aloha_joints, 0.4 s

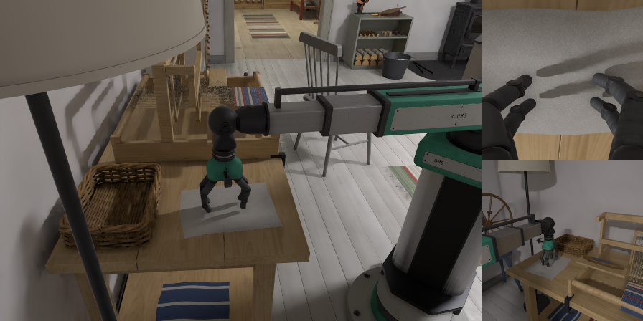R joints 40 118 118 0 -90 -2, 596 -465 743, 0 0 -100, 78 -62 0, 77, tips 18 -47 147, 18 47 147, -18 47 147, -18 -47 147. Torso joints 659. Camera 1138 65 1358, -64 -55 -54, -66 75 1
[0.706, 0.118, 0.118, -0.002, -1.569, -0.032, 0.61, 0.018, -0.047, 0.147, 0.018, 0.047, 0.147, -0.018, 0.047, 0.147, -0.018, -0.047, 0.147, 0.659]

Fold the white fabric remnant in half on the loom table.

[0.706, 0.119, 0.119, -0.001, -1.570, -0.032, 0.61, 0.018, -0.047, 0.147, 0.018, 0.047, 0.147, -0.018, 0.047, 0.147, -0.018, -0.047, 0.147, 0.648]
